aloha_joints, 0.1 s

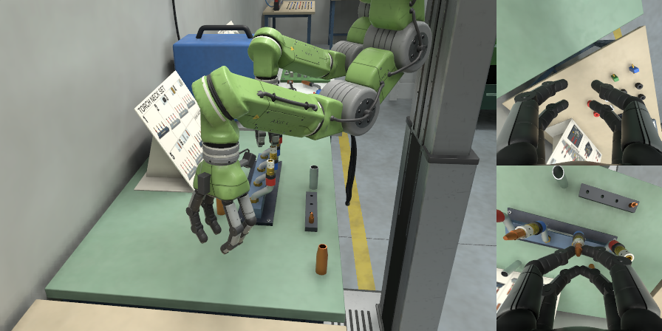R joints -42 -30 61 80 124 143 60, 334 27 185, 1 0 -100, -27 96 0, 5, tips 17 -11 145, 18 10 146, -18 5 146, -18 -4 146. L joints 44 -16 57 72 126 138 52, 371 486 200, 4 7 -100, -86 50 0, 34, tips 18 25 147, 18 -25 146, -18 -25 146, -18 25 146. Torso joints 847. Base. Camera 230 1089 652, 13 -88 -45, -99 -13 -3
[0.772, -0.283, 1.000, 1.251, 2.202, 2.414, 0.915, 0.27, 0.018, 0.025, 0.147, 0.018, -0.025, 0.146, -0.018, -0.025, 0.146, -0.018, 0.025, 0.146, -0.729, -0.515, 1.060, 1.393, 2.157, 2.497, 1.042, 0.04, 0.017, -0.011, 0.145, 0.018, 0.010, 0.146, -0.018, 0.005, 0.146, -0.018, -0.004, 0.146, 0.847, 0.000, 0.000, 0.000]

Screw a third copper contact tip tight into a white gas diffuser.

[0.774, -0.288, 1.003, 1.255, 2.202, 2.416, 0.913, 0.27, 0.018, 0.025, 0.147, 0.018, -0.025, 0.146, -0.018, -0.024, 0.146, -0.018, 0.024, 0.146, -0.727, -0.516, 1.034, 1.432, 2.125, 2.538, 1.199, 0.00, 0.018, 0.009, 0.135, 0.018, -0.019, 0.129, -0.018, -0.024, 0.127, -0.018, 0.026, 0.126, 0.847, 0.000, 0.000, -0.001]
